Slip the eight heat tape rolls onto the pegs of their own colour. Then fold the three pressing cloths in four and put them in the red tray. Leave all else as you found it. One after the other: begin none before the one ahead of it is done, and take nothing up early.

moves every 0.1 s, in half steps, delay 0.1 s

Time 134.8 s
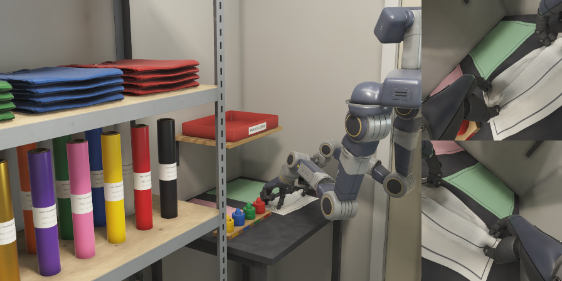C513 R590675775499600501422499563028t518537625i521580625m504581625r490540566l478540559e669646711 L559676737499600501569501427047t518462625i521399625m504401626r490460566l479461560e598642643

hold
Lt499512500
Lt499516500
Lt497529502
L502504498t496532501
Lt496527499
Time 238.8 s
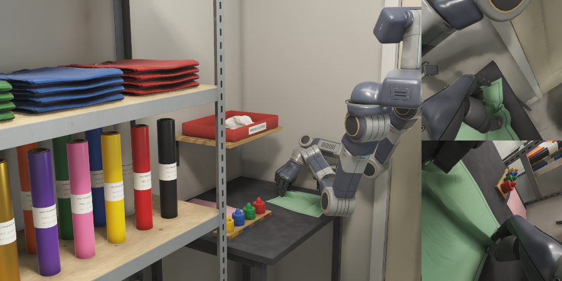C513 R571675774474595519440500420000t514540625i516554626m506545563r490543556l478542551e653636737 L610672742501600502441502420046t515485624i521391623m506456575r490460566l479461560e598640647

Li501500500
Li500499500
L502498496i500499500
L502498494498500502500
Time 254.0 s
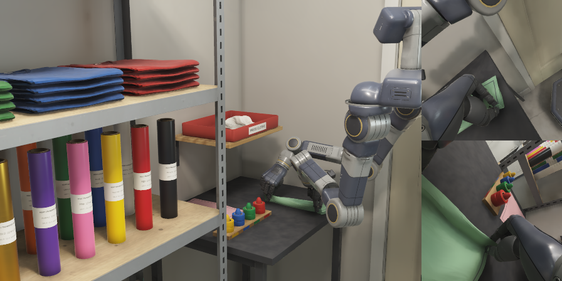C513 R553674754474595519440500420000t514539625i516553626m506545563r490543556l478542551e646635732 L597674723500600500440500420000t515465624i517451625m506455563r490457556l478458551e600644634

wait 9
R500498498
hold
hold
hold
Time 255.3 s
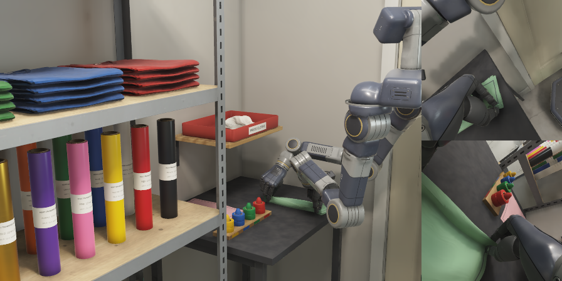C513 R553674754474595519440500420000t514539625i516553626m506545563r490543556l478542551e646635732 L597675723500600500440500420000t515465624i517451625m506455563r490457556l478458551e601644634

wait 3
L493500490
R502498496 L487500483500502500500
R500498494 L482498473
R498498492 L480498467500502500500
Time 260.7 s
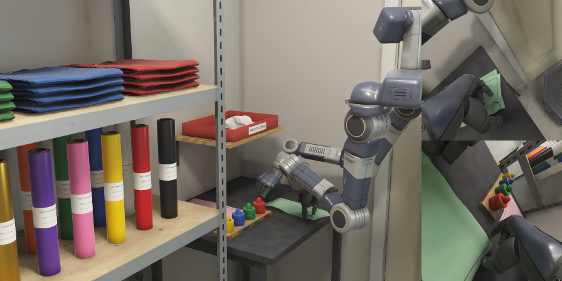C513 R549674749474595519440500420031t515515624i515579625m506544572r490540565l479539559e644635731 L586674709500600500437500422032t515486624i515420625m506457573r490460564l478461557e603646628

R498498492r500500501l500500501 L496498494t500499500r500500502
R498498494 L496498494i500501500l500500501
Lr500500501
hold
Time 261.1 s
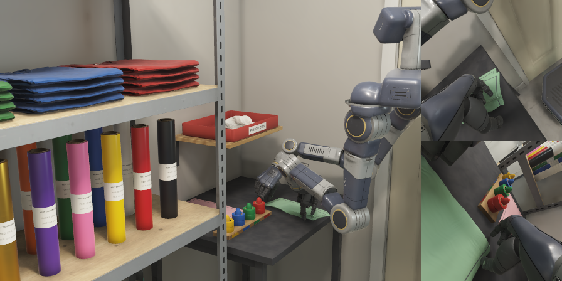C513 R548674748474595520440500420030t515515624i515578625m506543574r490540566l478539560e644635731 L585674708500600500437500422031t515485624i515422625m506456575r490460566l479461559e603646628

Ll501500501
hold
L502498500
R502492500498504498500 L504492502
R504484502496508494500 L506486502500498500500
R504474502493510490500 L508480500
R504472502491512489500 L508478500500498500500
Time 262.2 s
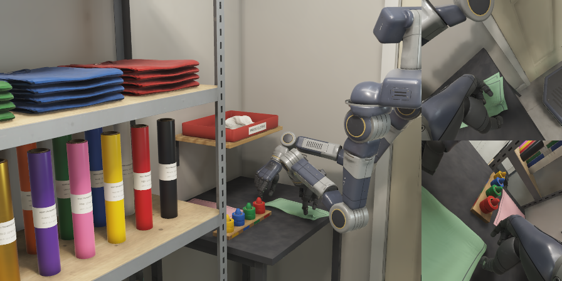C513 R550668749485598514432500426030t515515624i515578625m506543574r490540566l478539560e641633733 L587668709500600500439500421031t515485624i515422625m506456575r490460566l479461560e602645629

hold
hold
R504498500496506498500t500496500i500504500 L504500500500498500500t500496500i500504500
R506496502494512496500t500487500i500513500 L506500500t500495500i500505500
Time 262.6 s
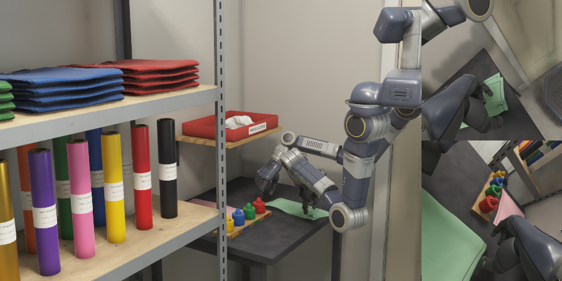C513 R550668749485598514432500427030t515515624i515579625m506543574r490540566l478539560e641633733 L587668709500600500439500421030t515485624i515422625m506456575r490460566l479461560e602645629

R510496503490518495500t500485500i500515500 L508500502i500505500
R514496503488524493500 L510498503t500496500i500505500
R516494505487528491500t500495500 L512498503500498500500t500496500i500505500
R516494505487528491500 L512496503t500496500i500505500
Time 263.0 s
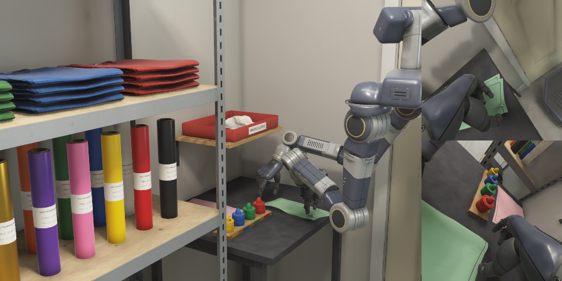C513 R552667749491599508421498439053t515500624i515594625m506543574r490540566l478539560e643634732 L589668710500600500439500420022t515479624i515428625m506456575r490460566l479461560e602645629

R514494505486526493500 L510496501t500496500i500505500
R514494507486526493500 L508498502t500496500i500505500
R515492509487526491500 L508498504500498500500t500496500i500505500
R514492507487526491500 L508498504t500496500i500505500
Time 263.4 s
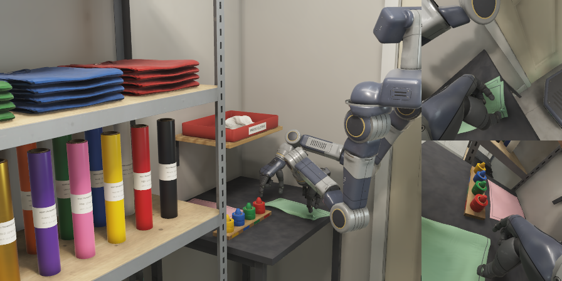C513 R556666750498600498410497456054t515499624i515594625m506543574r490540566l478539560e644635731 L591668711500600500440500420014t515474624i515435626m506456575r490460566l479461560e603645629

R514492505488526493500 L510498501500498500500t500496500i500505500
R514494503488528493500 L512498501t500496500i501505500
R514494503488528495500 L512500501502498500500t500496500i501506500
R516498501490528497500 L508498504t500495500i501505500
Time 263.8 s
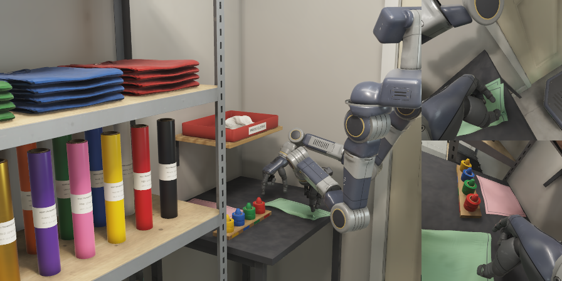C513 R559664751502599488403499476054t515499624i515594625m506543574r490540566l478539560e646636729 L593668712500600500441500419006t515469624i516441626m506456575r490460566l479461560e603646628

R516498499492530500500 L508498504t499495500i500506500
R514500497494530502500 L510498503t499495500i500506500
R512500497494530502500 L512500503500498500500t500495500
R512500497494530502500 L510500503t500495500
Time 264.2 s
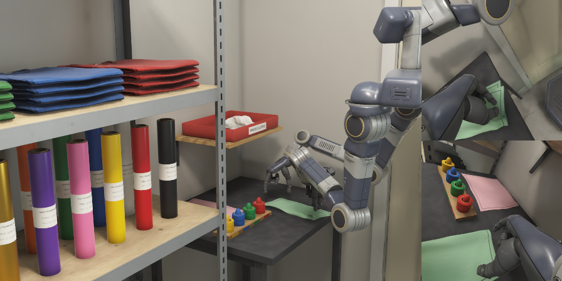C513 R562665751498598482400498498054t515499624i515594625m506543574r490540566l478539560e651640725 L595668713500600500442500419000t515463625i516447626m506456575r490460566l479461560e603646628

R514500499494530502500 L508500504t500495500
R516502499494530500500 L508500504t500496499i500503499
R514500497494530502500 L508502505500498500500t501488496i502511496m500500498r500500498l500500498
R514500495494530502500 L510504505t502481492i503518492m500500497r500500497
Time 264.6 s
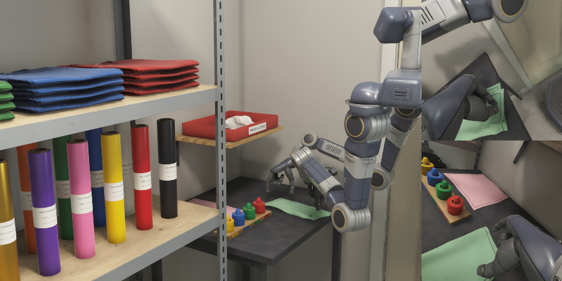C513 R564665751492597478402497521054t515499624i515594625m506543574r490540566l478539560e656643719 L597668714500600500443500418000t515461625i517450625m506456575r490460566l479461560e603646628

R514500497494530502500 L510504503t502484495i503513495m500500497r500500497l500500497
R514502499494528500500 L510504501t503480492i503517492m500500497r500500497
R514506497494528500500 L510504501t503476489i501523488m500500497r500500497l500500498
R516510495494530502500 L508506502t502484493i499515493m500500497r500499498l500499498
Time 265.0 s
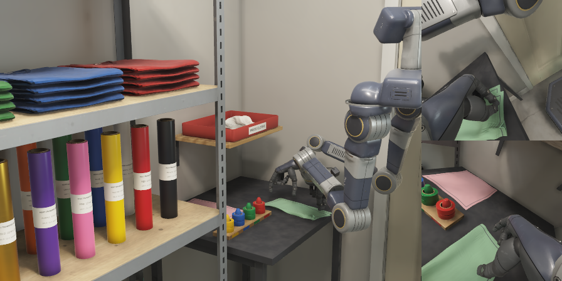C513 R567665751486596476409497542054t515499624i515594625m506543574r490540566l478539560e661645714 L598669715500600500443500418000t514458624i519451625m506456570r490460562l479461556e604646628

R514514493496530502500 L508506502t507467482i506533480m500500497r500499498l501499498
R513518491498530502500 L508506502i507532480m500500497r500499497l501499498
R513518491498528502500 L506504502t508468483i507531481m500500497l500499498
R512516493498524502500 L506504502t508476489i505524487m500500497l500500498
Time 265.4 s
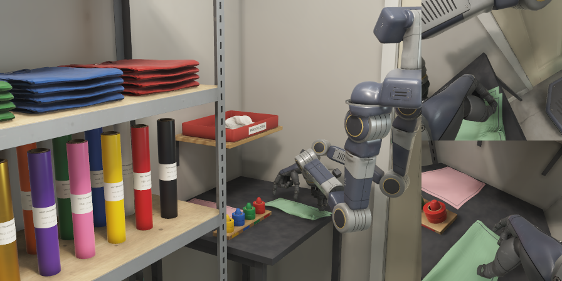C513 R570669750479595477422497562054t515499624i515594625m506543574r490540566l478539560e667646709 L600670715500600500443500418000t509455622i518455623m507456567r490459559l479459554e604646628

R508514496498518502500 L506502502t510479488i504517488m500499498r499499498l500499498
R506510496498512500500 L504500502i503516489m500500498
R502504498500506500500 Lt507495499i500502499r500499499
Lt508494499i501503499m500501500r500499500l500501501
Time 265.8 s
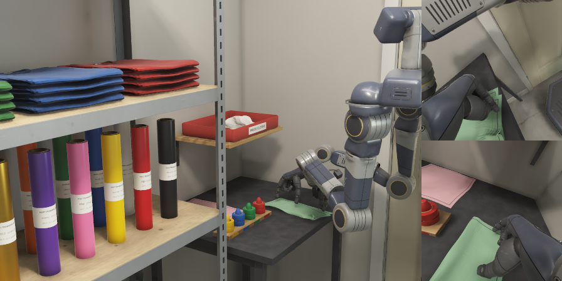C513 R571672749475595479430498571054t515499624i515594625m506543574r490540566l478539560e669646707 L601671716500600500443500418000t509447618i520465619m506455565r490458557l478458552e604646628

Lt507495499i500502499m500501501r500500501
R502500498500500500500 Lt507501502i499496502m500501502r500501502l500501502
Lt507504502i499495502m500501503r500501503l501501503
L500502500t506506503i498492503m500501504r500501504l501501503
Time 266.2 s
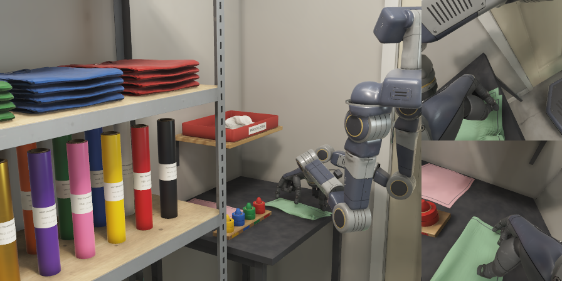C513 R571672749475595479430497571054t515499624i515594625m506543574r490540566l478539560e669646707 L601671716500600500443500418000t508450621i519460622m506456566r490458558l478459553e604646628

R502502498 L500506500t507508504i498489504m500500505r500501504l501501504
R502508498 L498510502t507503502i499494502m500500504r500501504
R502512500 L496514506t507507503i498490503m500500504l500500502
R500514500 L496516508r500500502l500500502
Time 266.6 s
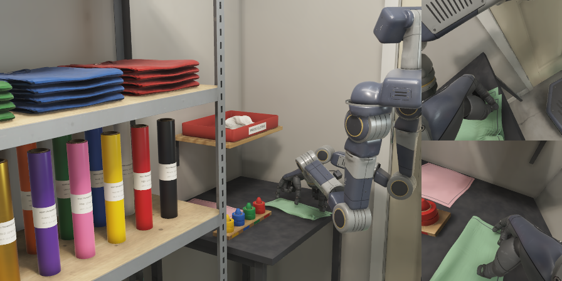C513 R571673749475595479430497571054t515499624i515594625m506543574r490540566l478539560e670646707 L600673717500600500443500418000t508452622i519460621m506456571r490460564l479461558e604646628

R500514500 L496516508t511473485i505522486m500500498r500499498l500499498
R500512498 L496514508t511473485r500500497
R500510498 L498510506m500500497r500500497
R502506498 L500506504t507507504i498489505m500500497r500500497l500500498
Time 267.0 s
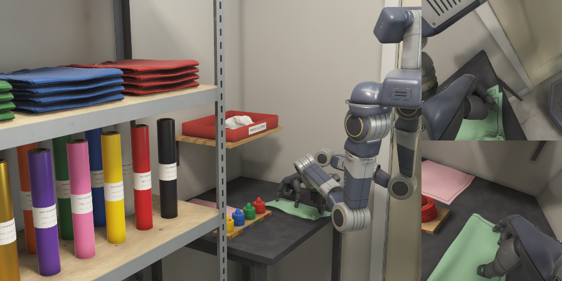C513 R571676749475595479430497571055t515499624i515594625m506543574r490540566l478539560e670646706 L599676719500600500443500418000t509446619i520465619m506455571r490459562l479460556e603645629

R502506498 Lt507504503i499493504r500499498
Lt510478488i505521485m500500497
Li505524483m500500497r500499498l500499498
Li505522484m500500497r500499498
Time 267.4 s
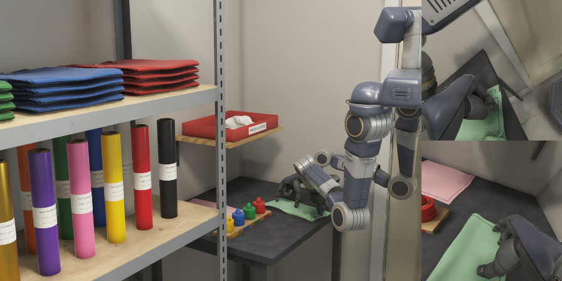C513 R571676749475595479430498571055t515499624i515594625m506543574r490540566l478539560e670646707 L599677719500600500443500418000t508447619i520465619m506455568r490459560l478460554e603645629

L502500498t510480489i504517487m500500497r500499497l500499498
R500506494 L504498500m500500497l500499498
R498506492t499501501 L504498502i503515489r499499498
R495508490 L506496506
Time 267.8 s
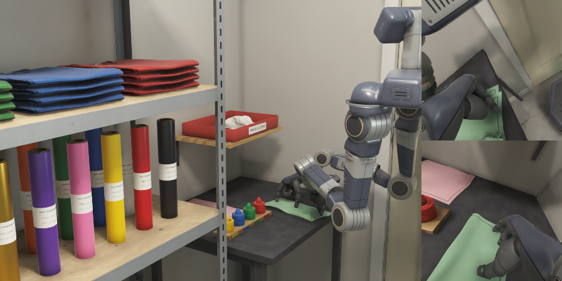C513 R570676749475595479430498571055t514499624i515594625m506543574r490540566l478539560e670646707 L600677720500600500443500418000t508445618i520468617m506453566r490458556l478458551e603645629

R493508488t501502501 L508498505
R495508486 L508498505i504516488m500501498
R495508486 L506500506t508504503i499492504
R493508486t506502500 L504500506m500502500r500501502l501501502
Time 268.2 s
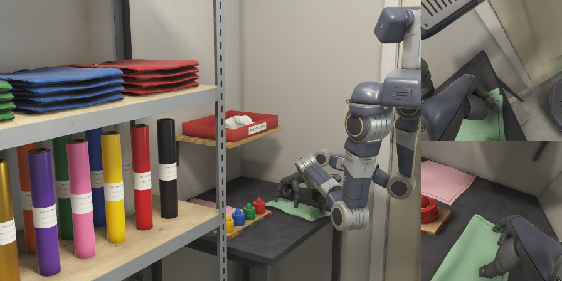C513 R569675748476595479430498571055t510499624i515594625m506543574r490540566l478539560e669646707 L602677721500600500443500418000t508446619i520465619m506454565r490457556l478458551e603645630

R493508486 L502500504t510480489i504518486m500502501r500501503
R493508486t508502500 L502498502i505522484m500501500r500500501l501501501
Rt508502501 L502498502t510479488i504519486m500500499r500499499l500500499
Rt508502501 Li503514490m500500498r500499498
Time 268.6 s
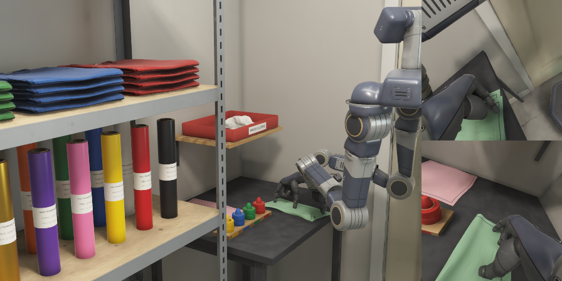C513 R568676747476595478430498571054t514499624i515594625m506543574r490540566l478539560e669646707 L602676722500600500443500418000t508445618i521470616m506454565r490458558l478459553e602645631

Lt510482490l500499499
Rt506502501 Li503513490l500499499
Lt508500502i499494503m500502500l501500500
Li499495503m500502501r500501502l501501501
Lt508503503i499492504m500502502l501501502
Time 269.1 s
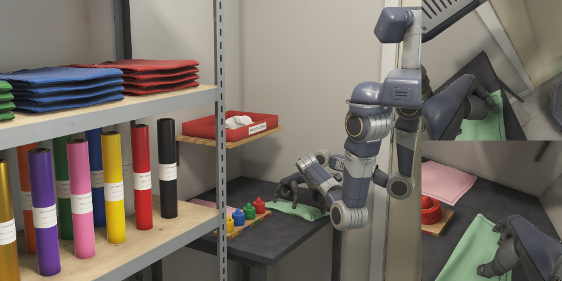C513 R568676747476595479430498571054t515499625i515594625m506543574r490540566l478539560e669646707 L602676722500600500443500418000t508447619i520465619m506454565r490457556l478458552e602645631

L500498498t511478487i505520485m500501501
R500500494 L500492498m501500499r500499499l500500499
R500492494 L498484496t510479488m501500498
R504482500500502504500t502501500 L496476492500498502500t510482490i503512490r500499498l500499498
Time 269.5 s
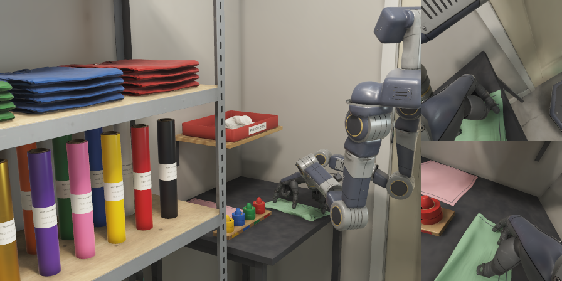C513 R568676746476595478430498571053t519500625i515594625m506543574r490540566l478539560e669646707 L602675722500600500443500418000t509444617i521471615m506454565r490458558l478459552e602645631

R508476504498502504500t497500499 L493472488500496502500t510483491i503511492
R510480505496500504500t495499499 L495476488500494500500t508502502i498490506
R508486504 L498484492t507501502i498492505m500502501r500501502l501501502
Rt498499500 Lt508491497i501503498
